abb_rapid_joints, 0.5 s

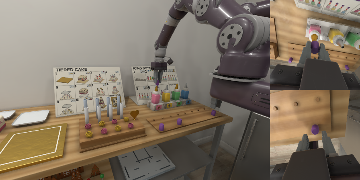R joints -10 15 66 98 -1 1 10, 299 -145 73, 0 0 -100, 2 -100 0, 36. L joints -6 50 0 88 -1 42 8, 530 141 196, 0 1 -100, 3 -100 -1, 22. Torso joints 840. Base. Camera -160 608 376, 87 -39 -29, -40 -92 3
T_ROB_R: MoveAbsJ [-10.4,14.8,66.1,98.4,-1.2,0.5,10.1], vmax, fine, tool0;
T_ROB_R: g_MoveTo 35.8;
T_ROB_L: MoveAbsJ [-6.0,50.2,-0.2,88.5,-0.7,41.6,8.1], vmax, fine, tool0;
T_ROB_L: g_MoveTo 22.5;
Set_torso [839.5];
Set_base [0.0,0.0,0.0];

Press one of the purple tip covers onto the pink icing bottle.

T_ROB_R: MoveAbsJ [-10.3,15.2,65.5,98.8,-0.6,0.2,9.4], vmax, fine, tool0;
T_ROB_L: MoveAbsJ [-5.6,53.4,1.3,87.2,0.1,38.2,7.1], vmax, fine, tool0;
T_ROB_L: g_MoveTo 0.0;
Set_base [0.0,-0.1,0.0];
